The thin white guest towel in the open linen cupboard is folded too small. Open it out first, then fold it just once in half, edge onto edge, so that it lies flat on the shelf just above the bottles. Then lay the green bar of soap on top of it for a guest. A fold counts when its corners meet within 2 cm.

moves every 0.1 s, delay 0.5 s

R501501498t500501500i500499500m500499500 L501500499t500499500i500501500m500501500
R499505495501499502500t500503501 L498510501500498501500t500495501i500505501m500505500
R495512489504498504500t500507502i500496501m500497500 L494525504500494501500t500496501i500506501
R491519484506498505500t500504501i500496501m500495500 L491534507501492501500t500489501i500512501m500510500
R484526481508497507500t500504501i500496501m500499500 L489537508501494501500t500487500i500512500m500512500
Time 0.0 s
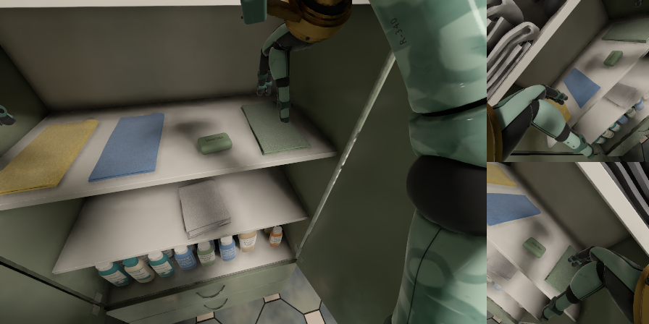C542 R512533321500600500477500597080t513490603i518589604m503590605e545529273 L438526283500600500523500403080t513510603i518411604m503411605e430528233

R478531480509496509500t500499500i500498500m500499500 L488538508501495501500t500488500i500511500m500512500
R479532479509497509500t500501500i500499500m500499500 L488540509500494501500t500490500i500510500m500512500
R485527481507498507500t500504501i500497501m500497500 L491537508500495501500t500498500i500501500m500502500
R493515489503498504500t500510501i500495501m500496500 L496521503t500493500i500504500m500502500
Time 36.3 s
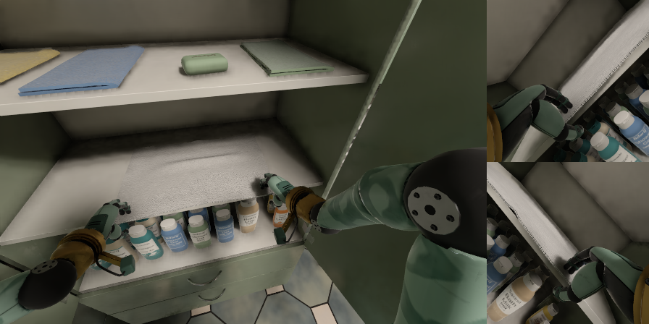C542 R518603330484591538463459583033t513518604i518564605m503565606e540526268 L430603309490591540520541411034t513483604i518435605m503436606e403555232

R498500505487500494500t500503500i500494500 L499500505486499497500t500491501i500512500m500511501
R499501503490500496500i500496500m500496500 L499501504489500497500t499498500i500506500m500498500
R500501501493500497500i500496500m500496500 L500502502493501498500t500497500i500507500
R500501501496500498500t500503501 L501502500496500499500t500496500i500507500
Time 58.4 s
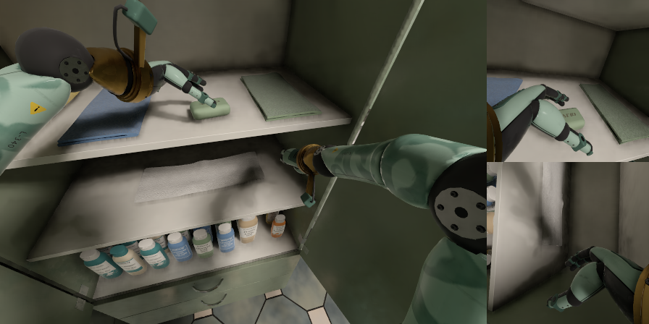C542 R539592345544580541433499574061t512502605i518576605m503576605e543526265 L482536337577556529535500406079t512507604i518415605m503415605e433541260

L495527521t500493502i500502501m500502500
L496526518t500498500i500502500m501500500
L497520509t500495501i500502501m500502500
L499510501t500490501i500506501m500504500
L500502497t500501500i500499500m500501500
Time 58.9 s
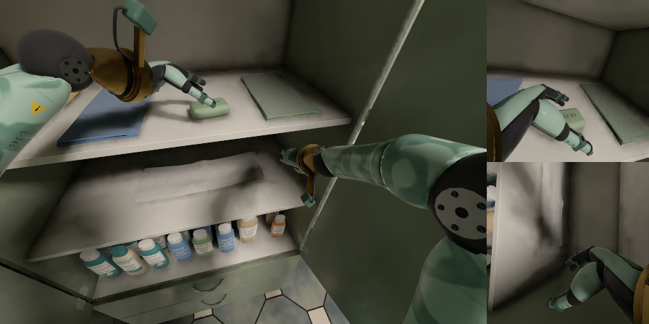C542 R539592345544580541433499574061t512502605i518576605m503576605e543526265 L482536338578556529535500406079t512507604i518415605m503415605e433543261

L500500496t500497500i500503500m500502500
Lt500495500i500504500m500502500
Lt501488500i500509501m500504500
Lt500505499i500498499m499500500
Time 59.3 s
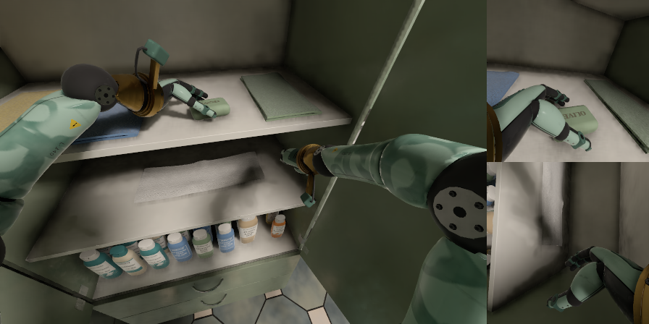C542 R539592345544580541433499574061t512502605i518576605m503576605e543525264 L481547344578556529535500406073t513502605i518417606m504416605e432547263

Lt500503500i500499500m500502500
Lt500498500i500502500m500504500
Lt500489500i500507500m500506500
Lt501488500i500508500
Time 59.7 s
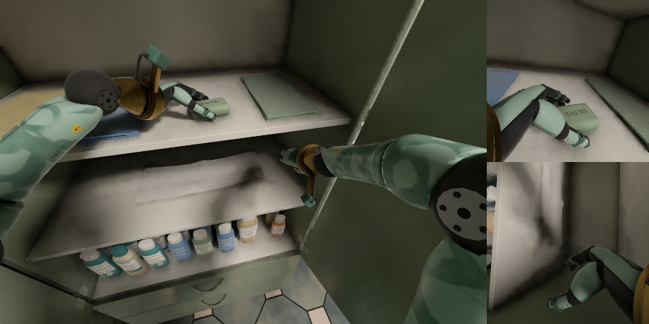C542 R539592345544580541433499574061t512502605i518576605m503576605e543526265 L481547345577556529535500406062t513496606i518422607m504419605e432547264

Lt500491499i500506500m500504500
Lt501492499i500507500m500504500
Lt501492498m500504499
Lt501491498i500509499m500505499
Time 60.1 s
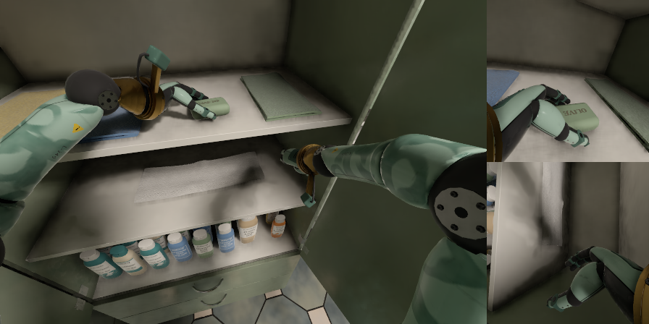C542 R539592345544580541433499574061t512502605i518576605m503576605e543525265 L481547345578556529535500406059t513494606i518424607m504422605e432547264

Lt501488498i499510499m500507499
Lt501486498i499511499m500507500
Lt501484498m500507500
hold
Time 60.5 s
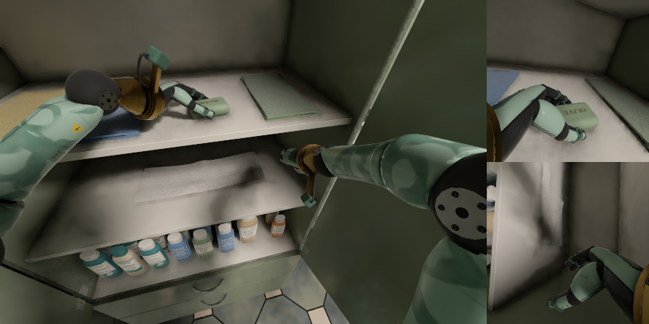C542 R539592345544580541433499574061t512502605i518576605m503576605e543525265 L481547345577556529535500406050t513490605i518427606m504426605e432547264

hold
hold
hold
L500499498
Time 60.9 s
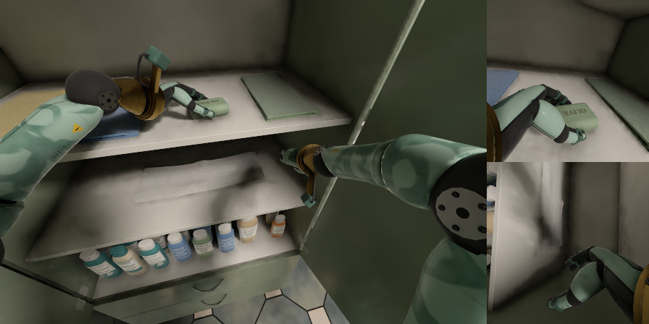C542 R539592345544580541433499574061t512502605i518576605m503576605e543525265 L481547345577556529535500406049t513490605i517429606m503428605e432547264

L500494496
L501488493
L503482485
L504479479
L502486484
L501495493
L500500498
